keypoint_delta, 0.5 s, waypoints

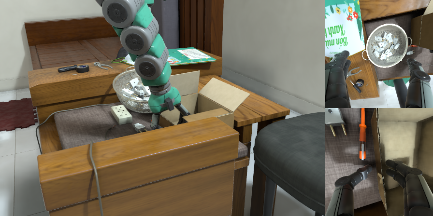R 18 417 842, 21 95 23, 89 -29 37, 30, tips 0 -24 145, 12 23 146, -12 23 146. L -60 173 1156, 0 100 0, 18 0 -98, 126, tips 0 75 145, 12 -74 147, -12 -74 147. Camera 449, -1 38 93, 100 4 0

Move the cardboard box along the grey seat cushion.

R500500500515495506486504494t500510500i500492500m500492500 L500500500
